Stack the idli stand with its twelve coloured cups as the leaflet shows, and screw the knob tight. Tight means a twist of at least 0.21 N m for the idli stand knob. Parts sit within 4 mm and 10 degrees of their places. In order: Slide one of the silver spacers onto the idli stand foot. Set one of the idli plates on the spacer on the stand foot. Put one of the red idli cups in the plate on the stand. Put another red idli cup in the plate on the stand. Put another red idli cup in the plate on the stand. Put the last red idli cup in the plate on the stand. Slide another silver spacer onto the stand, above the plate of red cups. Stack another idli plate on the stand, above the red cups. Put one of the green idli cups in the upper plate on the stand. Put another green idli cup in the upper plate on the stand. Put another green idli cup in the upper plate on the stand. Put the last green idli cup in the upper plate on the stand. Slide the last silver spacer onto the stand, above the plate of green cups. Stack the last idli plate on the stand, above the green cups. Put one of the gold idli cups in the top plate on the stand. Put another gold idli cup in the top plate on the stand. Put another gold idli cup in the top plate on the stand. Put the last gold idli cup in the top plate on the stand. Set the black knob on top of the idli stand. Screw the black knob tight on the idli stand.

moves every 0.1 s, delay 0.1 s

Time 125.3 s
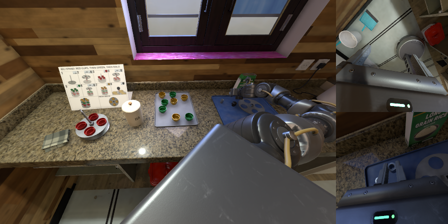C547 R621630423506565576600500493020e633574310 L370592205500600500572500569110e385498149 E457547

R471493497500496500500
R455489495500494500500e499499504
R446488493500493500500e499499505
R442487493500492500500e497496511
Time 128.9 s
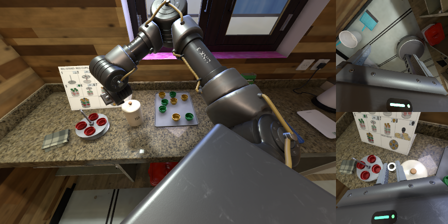C547 R428594363451565559576499565020e501515355 L370592205500600500572500569110e385498149 E457547

R447505474500494500500e465516482
R447506474500494500500e467518482
R450505476500494501500e470514480
R460502480500495501500e477509482
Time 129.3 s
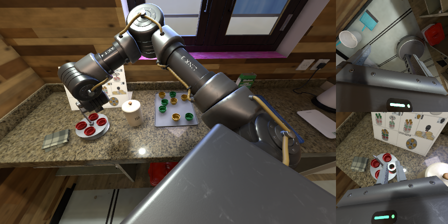C547 R406596353446565554571499571020e486520346 L370592205500600500572500569110e385498149 E457547

R471500485500496501500e484505486
R486499492e492503493
R496500498
hold
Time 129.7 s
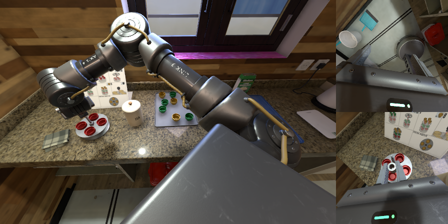C547 R393597346443564551567500574020e478523340 L370592205500600500572500569110e385498149 E457547

hold
hold
hold
hold
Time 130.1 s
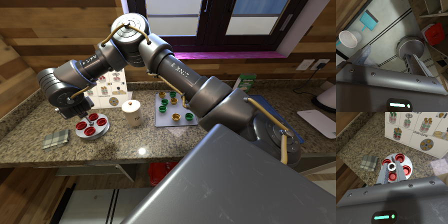C547 R393597346443564551567500574020e478523340 L370592205500600500572500569110e385498149 E457547

R501499500
hold
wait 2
R493500506
R486500512
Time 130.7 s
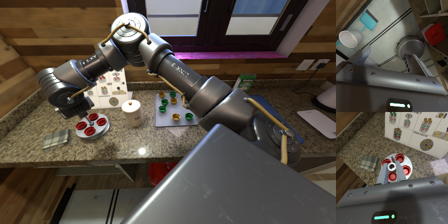C547 R393597346443564551567500574020e478523340 L370592205500600500572500569110e385498149 E457547

R480501519
R478501522
R483503518
R491503509
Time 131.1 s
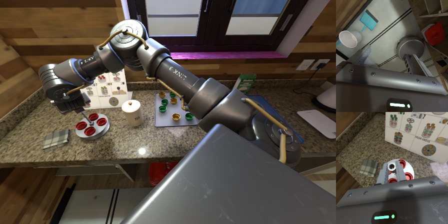C547 R385597354443565551567500574020e477526340 L370592205500600500572500569110e385498149 E457547

R497502503
hold
hold
hold
R501503500
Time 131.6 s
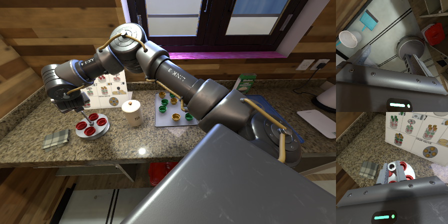C547 R383598355443564551567500574020e476528340 L370592205500600500572500569110e385498149 E457547

R501506500
R501509500
R500511500
R500512500
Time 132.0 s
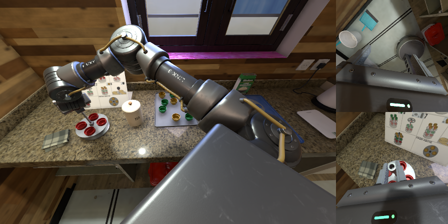C547 R384600355443564551567500574020e476530340 L370592205500600500572500569110e385498149 E457547

R500514500
R500519500
R501524499
R502531499e495517499
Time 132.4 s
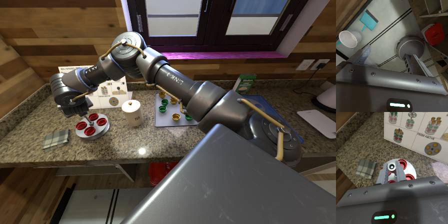C547 R383606355443564551567500574020e475534340 L370592205500600500572500569110e385498149 E457547

R502536499
R501537499
R501534499
R501525500
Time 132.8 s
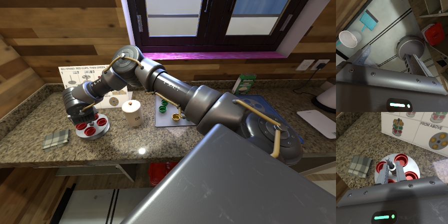C547 R384620355443564551567500574020e473543340 L370593205500600500572500569110e385498149 E457547

R501516499
R501507499
hold
hold
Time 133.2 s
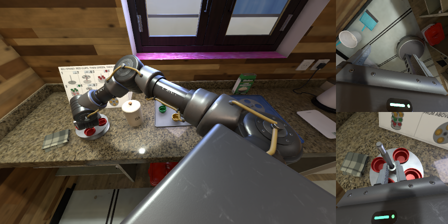C547 R384628355443564551567500574020e472548339 L370592205500600500572500569110e385498149 E457547

hold
R501499499500500500516
hold
hold
hold
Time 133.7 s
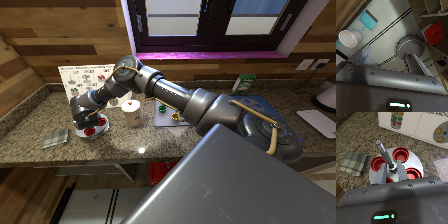C547 R384628355443564551567500574035e472548339 L370592205500600500572500569110e385498149 E457547

hold
hold
R508491493500500500504
R517481486
R526470487500502500500
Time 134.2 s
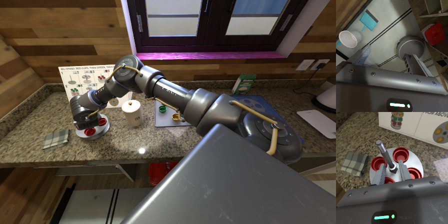C547 R385627354443564551567500574036e473547340 L370592205500600500572500569110e385498149 E457547

R532465494501505500500e512469507
R536462509501507501500
R537463523501509501500
R538466534501509501500
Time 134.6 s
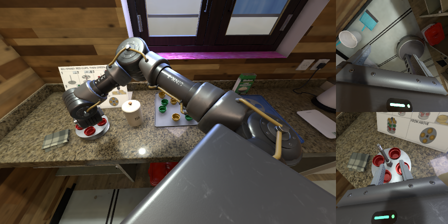C547 R397614352445563555570500571040e478535344 L370592205500600500572500569110e385498149 E457547

R540470539502509501500
R543474541502509501500e533479520
R544479540502508501500e535481519
R546485540502508501500
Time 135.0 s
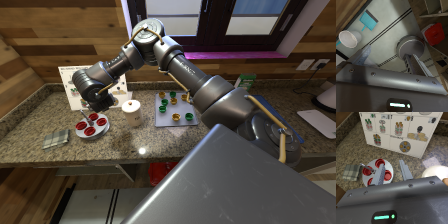C547 R413601366451561562579501562040e490526352 L370592205500600500572500569110e385498149 E457547

R548491540502509501500
R549495539502509501500
R551499537501509500500
R551503534501509500500e536500515
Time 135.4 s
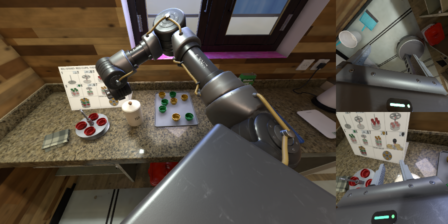C547 R432596383457558569585500552040e506523361 L370592205500600500572500569110e385498149 E457547

R553505532501510500500e537501514
R554508528502509500500e536505513
R555509526501509500500e536506511
R556510524501510500500e537506510
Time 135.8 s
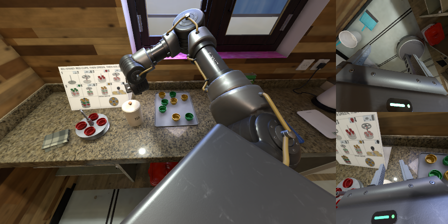C547 R453598396466557575591500541040e521524367 L370592205500600500572500569110e385498149 E457547

R558510523501510500500e539507509
R558512519500510500500e538509507
R559514516500510500500e539511506
R558516514500510500500e537512504
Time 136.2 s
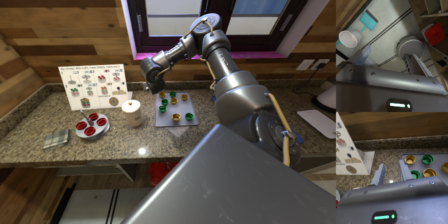C547 R477603405477556579596500528040e538527371 L370592205500600500572500569110e385498149 E457547

R558518514500511500500e538513503
R558521512499511500500e538514501
R558521508499511499500
R558520504499511499500
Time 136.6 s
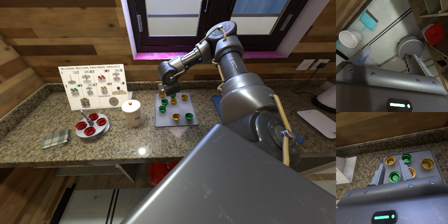C547 R501610411488557581599501514040e554532372 L370592205500600500572500569110e385498149 E457547

R559520502498511500500
R559520500498511500500
R559520499498511500500
R558520496498512500500e542522488
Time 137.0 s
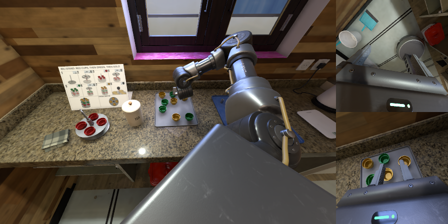C547 R525618412501559581600500498040e570539371 L370592205500600500572500569110e385498149 E457547

R557521494498512500500e543525485
R558520492498512500500e544522482
R559519491498512500500e545520476
R558516490498513501500e544518475
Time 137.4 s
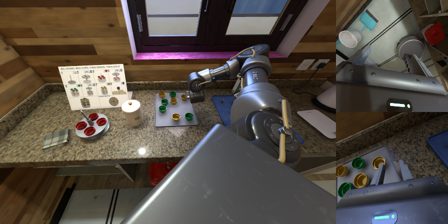C547 R549627410515561578598500481040e588548365 L370592205500600500572500569110e385498149 E457547

R558515489499513501500e541516471
R559513487499514500500
R560512484499514500500
R560509483498514501500e535504466
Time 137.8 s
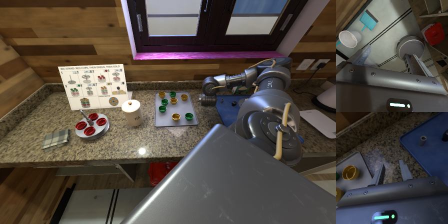C547 R573633406528563572593500464040e605554354 L369592205500600500572500569110e385498149 E457547

R559507482499515501500e531503467
R561504480499516500500e529501468
R561502478500516500500e528502465
R560500476499516500500e526501465
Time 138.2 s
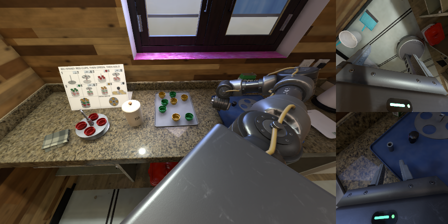C547 R597637399542565564583500445040e619557340 L370592205500600500572500569110e385498149 E457547

R561497476499516500500
R559495477500517501500e520495467
R559495477500518500500e515490476
R557494476500519500500e510489480
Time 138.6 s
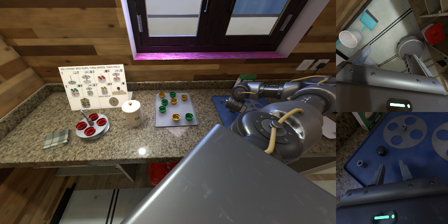C547 R622636390555565552568500427040e629556325 L370592205500600500572500569110e385498149 E457547

R555494475500519499500e507486486
R554494473500520499500e505487489
R553494472500520499500e503485491
R547496472500520499500e499483499
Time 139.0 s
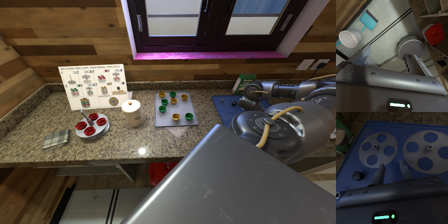C547 R646633379567565535546500411040e633550318 L370592205500600500572500569110e385498149 E457547

R542499473500520499500e496484507
R536504473500520499500e494489512
R533507473500520500500e495494510
R529508475500516500500
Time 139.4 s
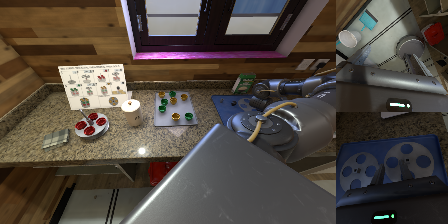C547 R664633368575565515519500402040e632544319 L370592205500600500572500569110e385498149 E457547

R524507479500510500500
R513505488500505499500
R504502495
R499500500500500500500
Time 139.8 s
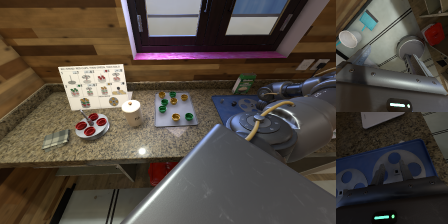C547 R673636360577564502503500400040e631544320 L369592205500600500572500569110e385498149 E457547

hold
hold
R499506497500499500500
R497513494
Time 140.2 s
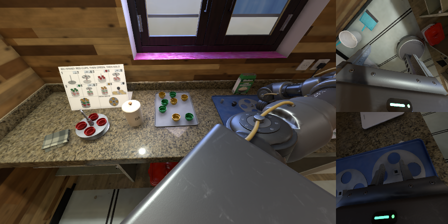C547 R673636360577564502503500400040e631544320 L370592205500600500572500569110e385498149 E457547

R496517495500499500500
R498517499
R499514501
R500510500
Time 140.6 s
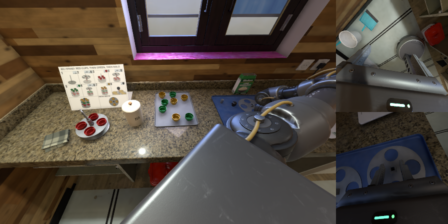C547 R673642358577564503504500400040e630546323 L370592205500600500572500569110e385498149 E457547

hold
hold
R499500500
hold
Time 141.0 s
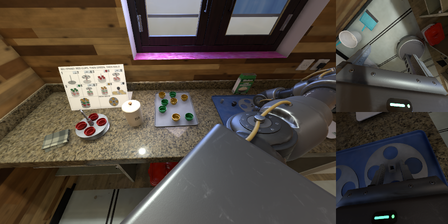C547 R672645358577564503504500400040e630547324 L370592205500600500572500569110e385498149 E457547

hold
hold
R500500500500500500460
hold
hold
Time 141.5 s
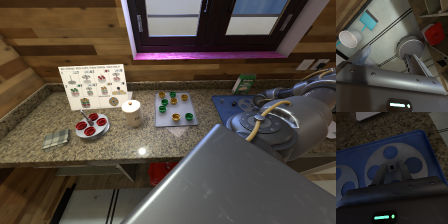C547 R672645358577564503504500400030e629547325 L370592205500600500572500569110e385498149 E457547

hold
hold
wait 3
R500489500
R501478500
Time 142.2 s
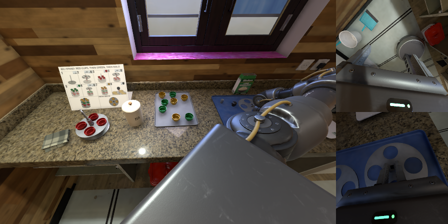C547 R672645358576564503504500400019e629547325 L370592205500600500572500569110e385498149 E457547

R501472499e508490481
R500474501500498500500
R497482510500494500500
R496491519500491499500
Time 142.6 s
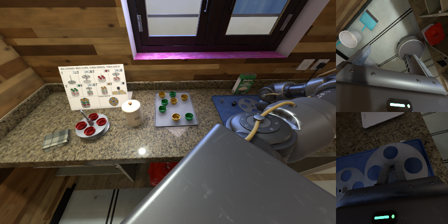C547 R672634359576565504506500400019e632543318 L370592205500600500572500569110e385498149 E457547

R494497522500491499500
R494499518500493500500
R495499509500496500500
R498499503
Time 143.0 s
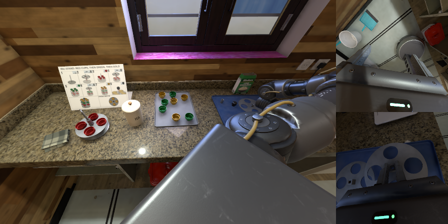C547 R670633366575565513517500401019e632542318 L369592205500600500572500569110e385498149 E457547

hold
hold
hold
R494499508500495500500
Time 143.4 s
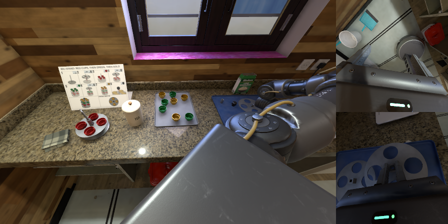C547 R670633367575564513518500402019e632542319 L369592205500600500572500569110e385498149 E457547

R486497518500489500500
R477495527500484500500e501499499
R469493531500482500500
R462492531500481500500
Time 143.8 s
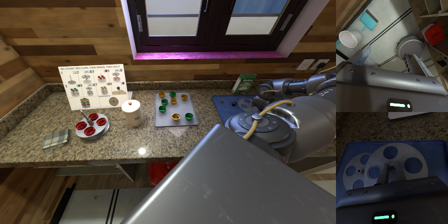C547 R663632375572564525533500406019e632541318 L370592205500600500572500569110e385498149 E457547

R457491529501480500500
R452490527501480500500e500498499
R449488524500480500500e500499499
R446487522500480500500e499499501
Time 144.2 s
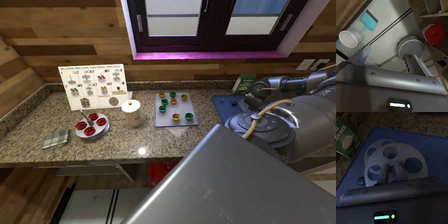C547 R645628387562564545558500419019e632540319 L369592205500600500572500569110e385498149 E457547

R445487519500480500500e498498503
R442488517501480500500e498501505
R442489515500480500500e497502508
R441488514500481500500e495504509
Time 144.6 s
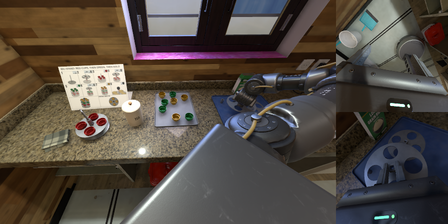C547 R621623394547564560579500438019e631540320 L370592205500600500572500569110e385498149 E457547

R442488512500481500500
R441486510500481500500
R441486508500481500500
R440486507500481501500
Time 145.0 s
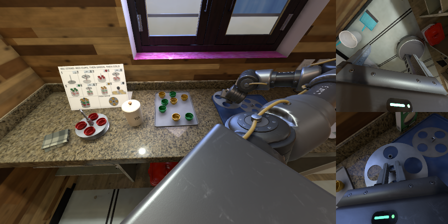C547 R597618398529564571593499462019e629541325 L369592205500600500572500569110e385498149 E457547

R441487507500481501500
R440487508500480500500
R440487507500480500500
R440487506500481500500
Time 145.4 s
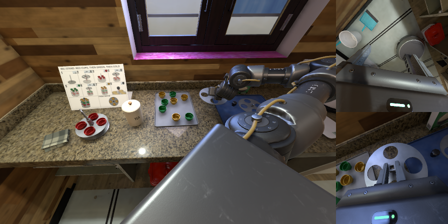C547 R573612401509565576599500489019e625543332 L369592205500600500572500569110e385498149 E457547

R439486505501480500500
R439486504501480500500
R441487503500480501500
R441488499500480501500
